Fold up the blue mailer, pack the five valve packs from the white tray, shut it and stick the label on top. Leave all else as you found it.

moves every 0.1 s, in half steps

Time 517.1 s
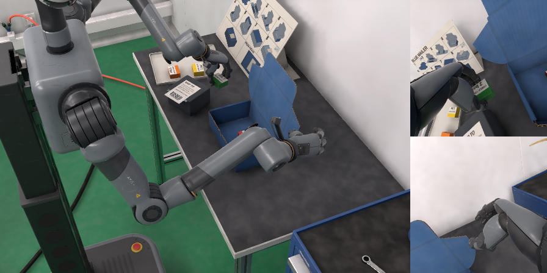C545 R570765519508548588599502490046t517515623i526578625m506578625r485579621e457769458 L508783606500600501418501442037t517481624i526427624m506428624r487458556e422691638

L556510416498530499500e564516472
L555514414499530497500e564518467
L553520413499526497500
L543540421500518500500
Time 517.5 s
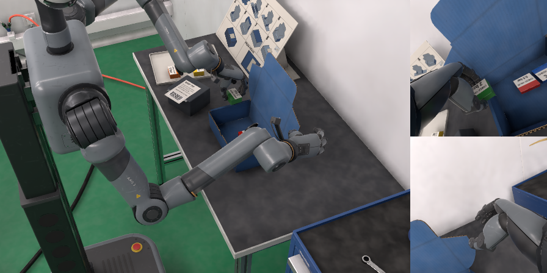C545 R569765519508548587599502490046t517515623i526578625m506578625r485579621e457770458 L520786587501600500408501461037t517481624i526427624m506428624r487458556e436696631

L533562431500512500500
L516582459e538558465
L503592486499504497500e519558476
L497578501
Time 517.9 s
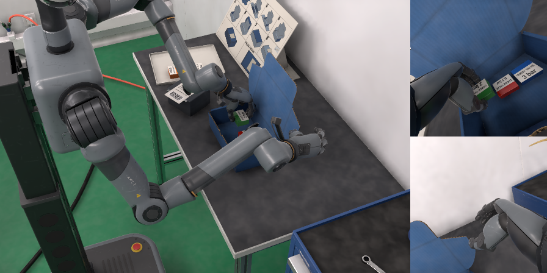C545 R570765519508548588599502490046t517515623i526578625m506578625r485579621e457769458 L525802577501600501406501467037t517481623i526427624m506428624r487458556e445707623

L498560504
L500534504
L499518502
hold
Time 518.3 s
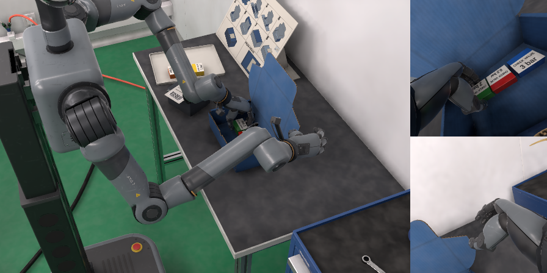C545 R570765520508548588599502490046t517515623i526578625m506578625r485579621e457769458 L525811578501600500406501467037t517481623i526427624m506427624r487458556e445714622

hold
hold
L499500502t501486498i500506499m500507498r500499500
Lt500495500i500502500m500502500
Lt500501500i500499500m500499500r500501500
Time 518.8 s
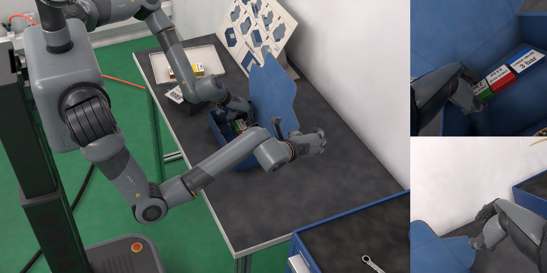C545 R570765520508548588599502490046t517515623i526578625m506578625r485579621e457769458 L525811578501600500406501467038t516481624i526427624m506427625r486457556e445714622

Lt500501500i500499500r500501500
Lt500501500i500498500m500498500
Lt500502500i500498500m500498500
Lt500504500i500496500m500496500
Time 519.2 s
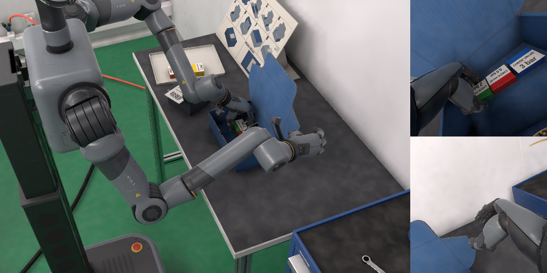C545 R570765519508548588599502490046t517515623i526578625m506578625r485579621e457769458 L525811578501600500406501467042t516483624i526425625m506425625r487458556e445714622

hold
Lt500502500m500497500r500501504
Lt501500500r500501505
Lr500501505
